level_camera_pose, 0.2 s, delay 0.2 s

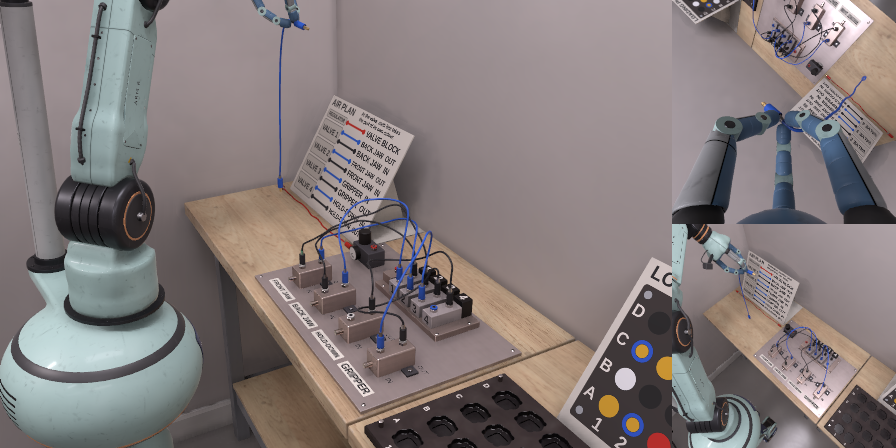R -96 210 1380, 51 83 -21, -39 44 81, 7, tips 0 -15 146, 9 5 148, -9 5 147. Camera 755, -1 44 90, 100 2 0
R476552595551583479461544581007t500500500i500500500m500500500

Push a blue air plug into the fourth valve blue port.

R478543590556580478464547580005t500499500i498500498m502499499
